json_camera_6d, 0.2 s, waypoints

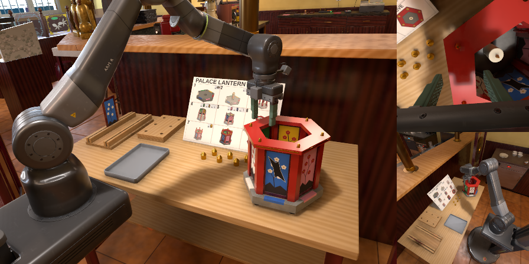R 211 -44 915, 7 90 44, 56 33 -76, 66. Base. Camera 610, -7 -90 -44
{"arm": {"position": [0.211, -0.044, 0.915], "rotation": [0.824, -0.300, 0.481, 0.563, 0.326, -0.760], "gripper": 0.066}, "base": [0.000, 0.000, 0.000]}

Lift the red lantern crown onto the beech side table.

{"arm": {"position": [0.212, -0.037, 0.919], "rotation": [0.824, -0.299, 0.481, 0.562, 0.327, -0.759], "gripper": 0.066}, "base": [0.000, 0.000, 0.000]}
